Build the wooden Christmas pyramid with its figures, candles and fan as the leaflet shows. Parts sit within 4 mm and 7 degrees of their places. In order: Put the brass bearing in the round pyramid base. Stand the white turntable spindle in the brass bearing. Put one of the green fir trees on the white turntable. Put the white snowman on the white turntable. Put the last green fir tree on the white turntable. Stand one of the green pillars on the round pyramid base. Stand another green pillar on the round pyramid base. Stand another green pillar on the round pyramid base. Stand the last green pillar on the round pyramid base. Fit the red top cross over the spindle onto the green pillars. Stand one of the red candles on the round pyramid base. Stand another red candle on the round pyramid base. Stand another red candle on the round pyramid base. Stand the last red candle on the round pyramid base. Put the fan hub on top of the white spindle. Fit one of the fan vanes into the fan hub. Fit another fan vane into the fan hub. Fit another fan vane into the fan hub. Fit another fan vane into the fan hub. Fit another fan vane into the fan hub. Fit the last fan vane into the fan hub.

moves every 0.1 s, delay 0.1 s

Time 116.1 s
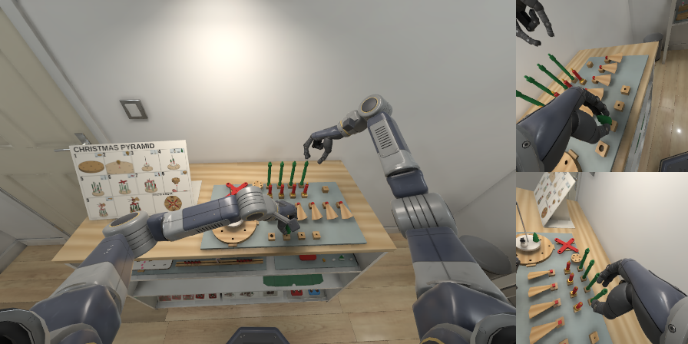C542 R553599381486598485427500568033t515523624i524571626m506572626r490540566l478539559e588580303 L525634328515598486434500425012t514468624i524442625m506440626r490458556l478458551e422598303

hold
hold
hold
L495494496
L489488492t503484495i498509497m500510495r500499500
L481483489
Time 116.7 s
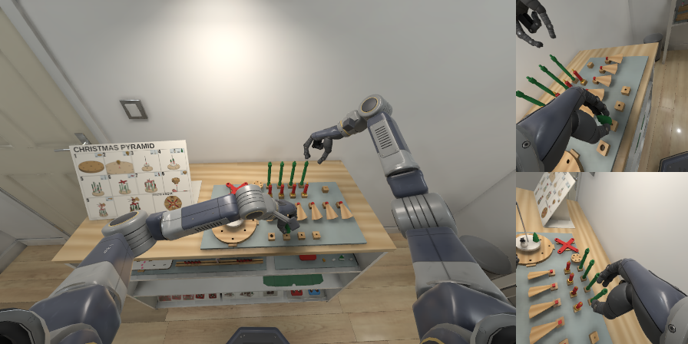C542 R553599381486598485427500568033t515523624i524571626m506572626r490540566l478539559e588580303 L524632327515598486434500425012t514468624i524442625m506440626r490458556l478458551e421597303

L476480487500498500500
L475485488501493501500e482495493
L476492491501487502500
L476496493500484502500
L475498494500483501500
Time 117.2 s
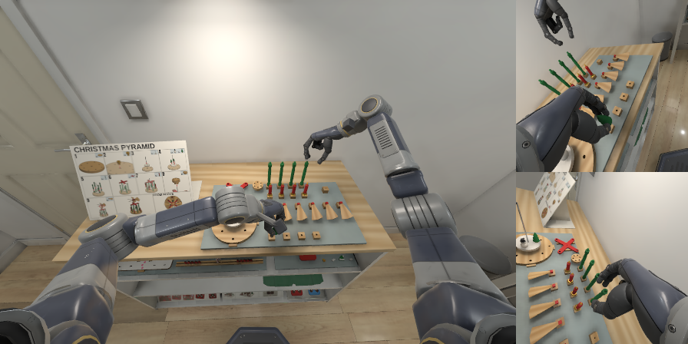C542 R553599381486598485427500568033t515523624i524571626m506572626r490540566l478539559e588581303 L512625322516598489443500418013t515468624i524442626m506440625r490457556l478458551e413596299

L474499494501483501500
L474500494501483502500e491502493
L474499494500483502500
L473499495500483502500
L474499496500484502500
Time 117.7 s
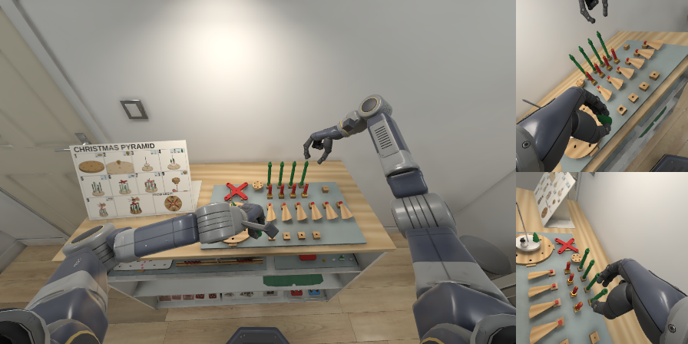C542 R553599381486598485427500568033t515523624i524571626m506572626r490540566l478539559e588580303 L498624320517599496473500404013t515468624i524442626m506440625r490457556l478458551e407599293

L475498497500484502500
L473499498500483502500e494500494
L471500500501483502500
L469500504501484502500
L469501506500484501500
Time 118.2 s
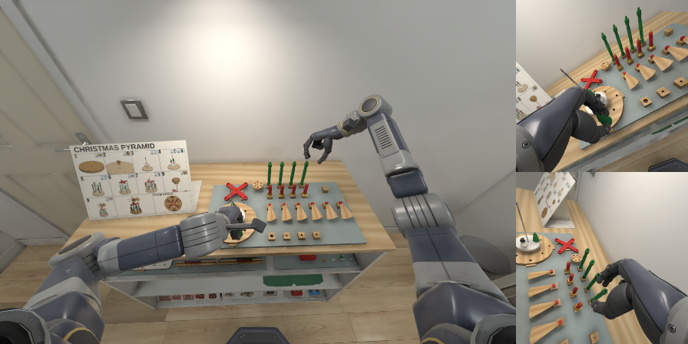C542 R553599381486598485427500568033t515523624i524571626m506572626r490540566l478539559e588580303 L482624319514599502506501400013t515468624i524442626m506440625r490457556l478458551e403601288

L469500506500483501500e491501489
L471499507500483501500
L478500510500486501500
L486502512500489501500
L494503515500493501500
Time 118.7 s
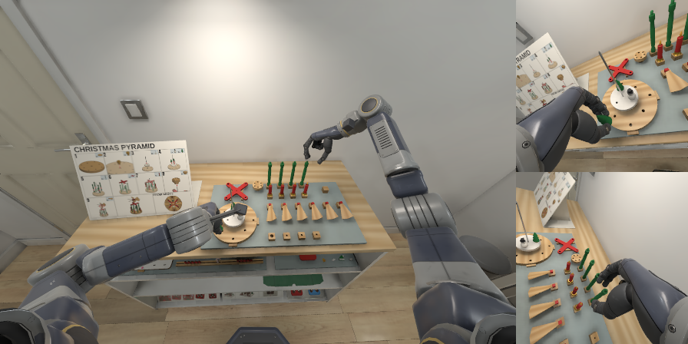C542 R553599381486598485427500568033t515523624i524571626m506572626r490540566l478539559e588580303 L467624324512599506535501406013t515468624i524442626m506440625r490457556l478458551e398602282

L501503517
L506502517e504495510
L508502517
L508503515
L507504512
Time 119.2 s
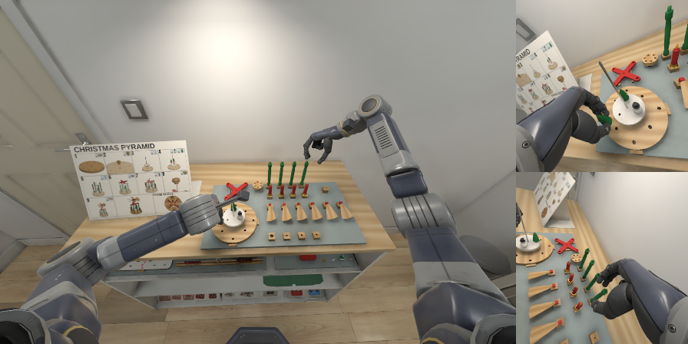C542 R553599381486598485427500568033t515523624i524571626m506572626r490540566l478539559e588581303 L467626334511599506541501409013t515468624i524442626m506440625r490457556l478458551e401601286

L507505508
L506507505
L504506502
L502504501
L501502500
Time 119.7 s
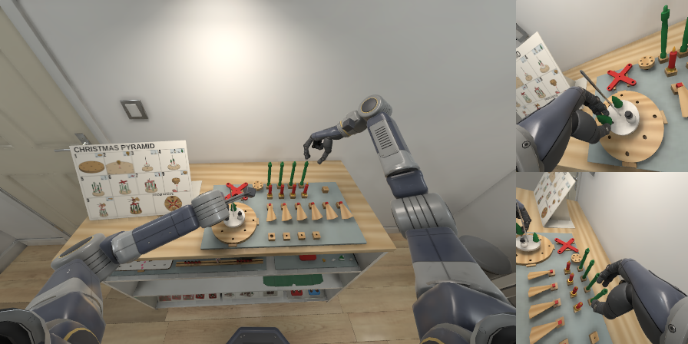C542 R553599381486598485427500568033t515523624i524571626m506572626r490540566l478539559e588581303 L471629339511599506541501409013t515468624i524442626m506440625r490457556l478458551e404602289

hold
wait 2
L499500499
hold
L500501500
L500502500
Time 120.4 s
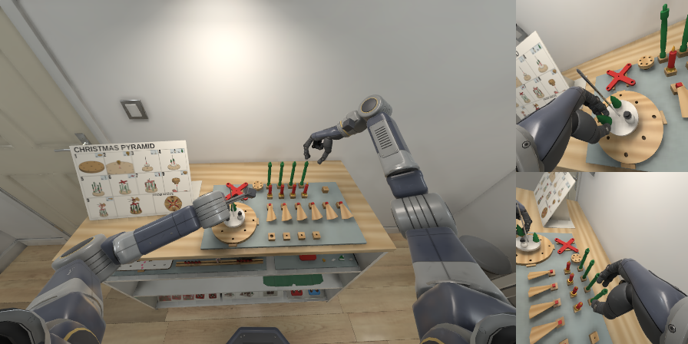C542 R553599381486598485427500568033t515523624i524571626m506572626r490540566l478539559e588581303 L471630339511599506541501409013t515468624i524442626m506440625r490457556l478458551e404602288

L500502500
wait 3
L499500499
hold
L499501499
hold
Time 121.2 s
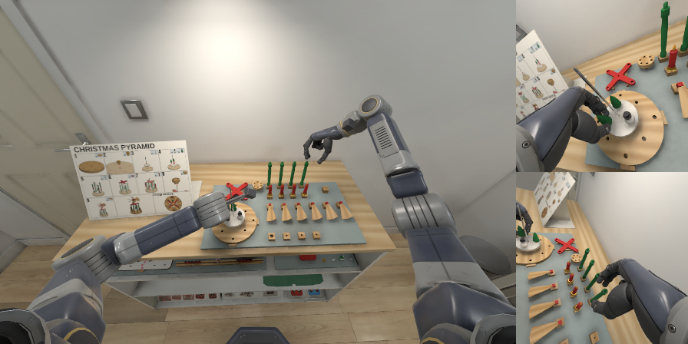C542 R553599381486598485427500568033t515523624i524571626m506572626r490540566l478539559e588581303 L471631340511599506541501409013t515468624i524442626m506440625r490457556l478458551e404602288

L500502499
L500502499
L500502499
L500502499
L499502499
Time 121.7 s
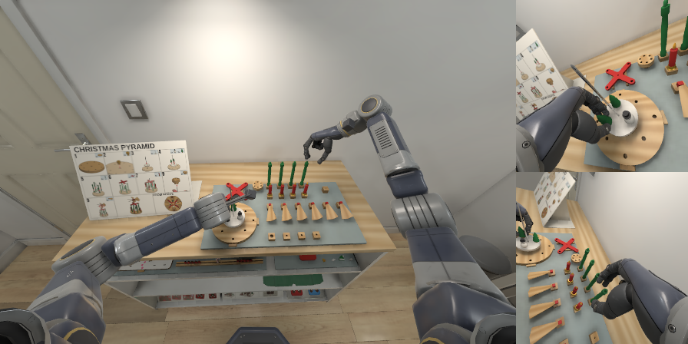C542 R553599381486598485427500568033t515523624i524571626m506572626r490540566l478539559e588581303 L471632340511599506541501409013t515468624i524442626m506440625r490457556l478458551e404603288

L499502499
L500502499e499498501
L500502499t501484495i499508497m499510495
L500502499
L500502499
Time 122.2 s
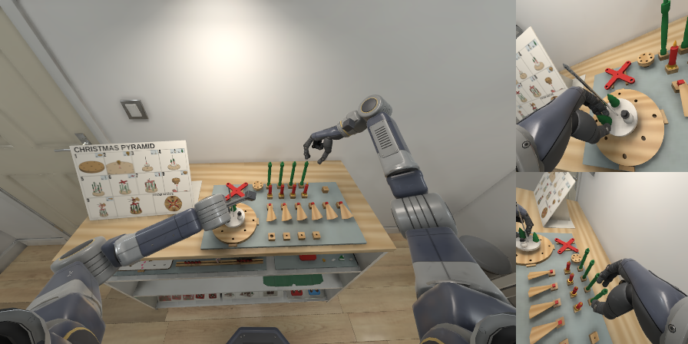C542 R553599381486598485427500568033t515523624i524571626m506572626r490540566l478539559e588581303 L471633340511599506541501409012t515468624i524442626m506440625r490457556l478458551e404603287

L500499499
L500499499
hold
hold
hold
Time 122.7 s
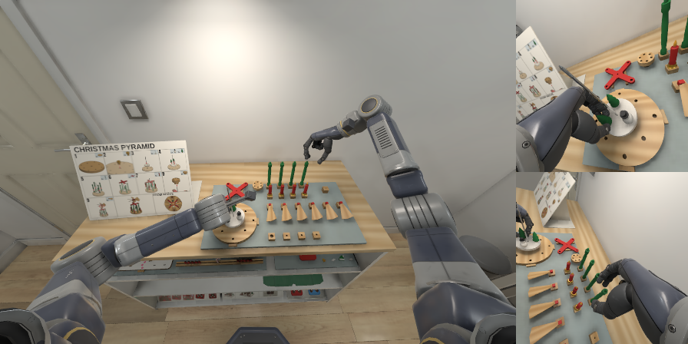C542 R553599381486598485427500568033t515523624i524571626m506572626r490540566l478539559e588581303 L471633340511599506541501409012t514468624i524442625m506440625r490457556l478458551e404603287

hold
Lt502486496i499506498m500508496
Lt501494498i499503499m500504498
Lt500501500i500499500m500499500
Lt500502500i500498500m500498500
Lt500503500i500497500m500497500
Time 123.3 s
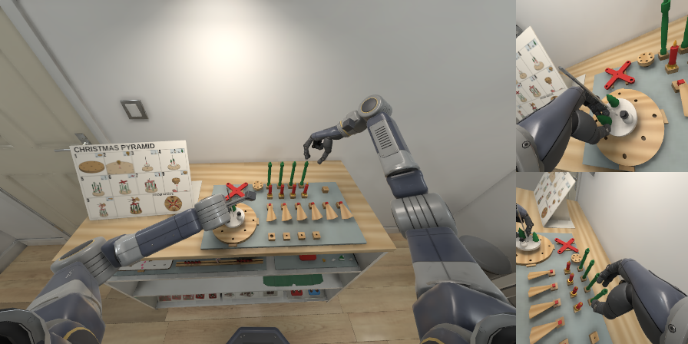C542 R553599381486598485427500568033t515523624i524571626m506572626r490540566l478539559e588581303 L471634340511599506541501409016t514470624i525441625m506439625r490457556l478458551e404603287

Lt500504500i500496500m500496500
Lt500509500i500488500m500490500r500502503l501502502
Lt501507500r500503504l500501502
Lt501504500i499492500m500493500r500502506l500501504
Ll500501503
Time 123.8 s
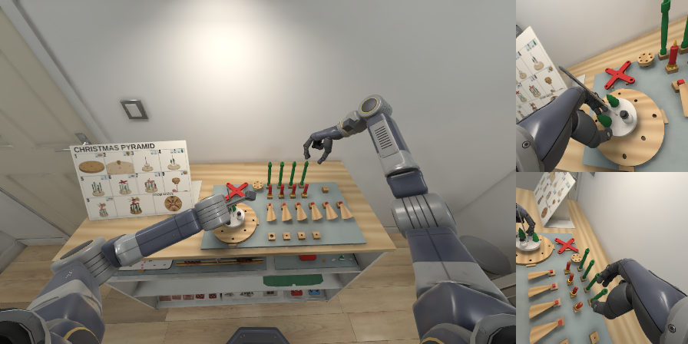C542 R553599381486598485427500568033t515523624i524571626m506572626r490540566l478539559e588581303 L471634340511599506541501409034t515479624i525429625m506429625r490459559l478459553e404603287

Ll501502504
Lr500500502l501502503
Lr500500502l501501504
Lr500500502l500500502
Lr500500502
Lr500500502l500500501
